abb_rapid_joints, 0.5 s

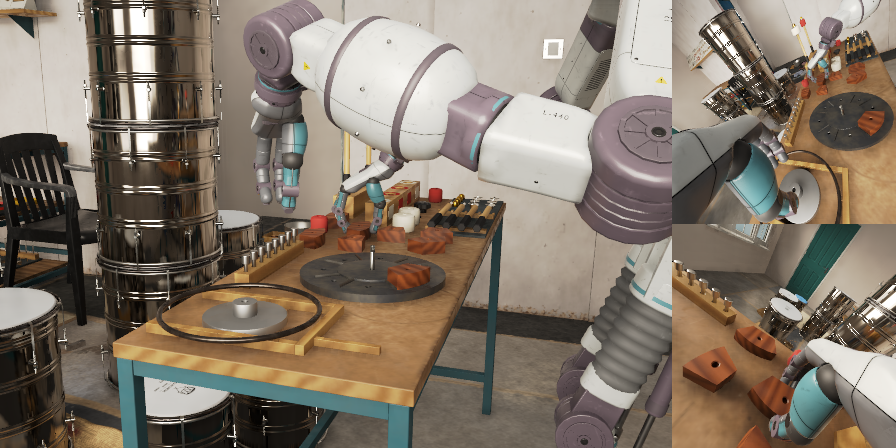R joints 31 47 -45 108 20 -58 45, 605 -226 28, 0 0 -100, 99 12 0, 47, tips 22 23 153, 30 90 154, 6 91 154. L joints 10 47 10 115 73 -81 -35, 520 401 215, 0 0 -100, -64 76 0, 50, tips 21 -23 153, 29 -93 154, 6 -93 154. Torso joints 540. Camera 103 1283 390, 34 -91 -22, -94 -35 1
T_ROB_R: MoveAbsJ [31.2,47.0,-45.2,108.4,19.8,-58.3,44.9], vmax, fine, tool0;
T_ROB_R: g_MoveTo 46.8;
T_ROB_R: Set_thumb [21.6,23.4,153.1];
T_ROB_R: Set_index [29.7,90.2,154.4];
T_ROB_R: Set_middle [6.2,90.8,154.0];
T_ROB_L: MoveAbsJ [10.2,47.1,10.3,115.0,73.4,-80.7,-35.1], vmax, fine, tool0;
T_ROB_L: g_MoveTo 49.9;
T_ROB_L: Set_thumb [21.4,-22.8,152.9];
T_ROB_L: Set_index [29.4,-93.0,154.3];
T_ROB_L: Set_middle [5.5,-93.2,154.3];
Set_torso [539.8];

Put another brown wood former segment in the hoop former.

T_ROB_R: MoveAbsJ [31.9,47.7,-45.7,109.2,20.4,-58.9,45.5], vmax, fine, tool0;
T_ROB_R: g_MoveTo 31.8;
T_ROB_R: Set_thumb [23.5,47.9,148.1];
T_ROB_R: Set_index [29.6,75.1,151.4];
T_ROB_R: Set_middle [6.1,82.0,152.0];
T_ROB_L: MoveAbsJ [10.1,47.1,10.2,114.9,73.3,-80.7,-35.2], vmax, fine, tool0;
T_ROB_L: g_MoveTo 50.1;
T_ROB_L: Set_thumb [21.6,-22.6,152.9];
T_ROB_L: Set_index [29.4,-92.4,154.3];
T_ROB_L: Set_middle [5.3,-93.7,154.3];
